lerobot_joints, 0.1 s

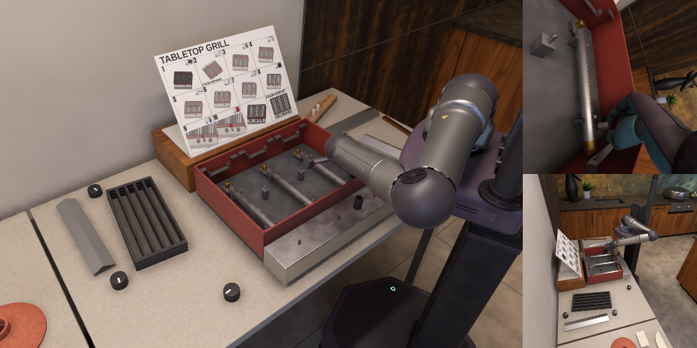R joints -88 93 -58 130 64 46 40, 270 -31 68, -39 -22 -89, 39 -92 5, 2, tips 15 35 123, 16 59 124, 7 44 68, -10 42 60, -22 41 54. Torso joints 786. Base. Camera 57 907 833, 39 -67 -64, -86 -51 1
{"j1.pos": -88.2, "j2.pos": 93.1, "j3.pos": -58.4, "j4.pos": 129.7, "j5.pos": 63.7, "j6.pos": 45.8, "j7.pos": 40.5, "grip.pos": 2, "thumb_x.pos": 15.1, "thumb_y.pos": 34.7, "thumb_z.pos": 123.4, "index_x.pos": 15.8, "index_y.pos": 58.7, "index_z.pos": 124.5, "middle_x.pos": 6.7, "middle_y.pos": 43.9, "middle_z.pos": 67.6, "ring_x.pos": -10.4, "ring_y.pos": 41.6, "ring_z.pos": 59.7, "little_x.pos": -21.8, "little_y.pos": 40.6, "little_z.pos": 54.1, "t1.pos": 786.0, "forward.pos": 0.0, "left.pos": 0.0, "turn_left.pos": 0.0}

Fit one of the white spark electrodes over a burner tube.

{"j1.pos": -88.0, "j2.pos": 93.3, "j3.pos": -58.2, "j4.pos": 129.4, "j5.pos": 63.8, "j6.pos": 45.7, "j7.pos": 40.6, "grip.pos": 0, "thumb_x.pos": 15.3, "thumb_y.pos": 36.9, "thumb_z.pos": 123.1, "index_x.pos": 16.0, "index_y.pos": 56.2, "index_z.pos": 123.8, "middle_x.pos": 6.6, "middle_y.pos": 43.7, "middle_z.pos": 67.9, "ring_x.pos": -10.5, "ring_y.pos": 41.8, "ring_z.pos": 59.5, "little_x.pos": -21.5, "little_y.pos": 40.6, "little_z.pos": 54.0, "t1.pos": 786.0, "forward.pos": 0.0, "left.pos": 0.3, "turn_left.pos": 0.0}
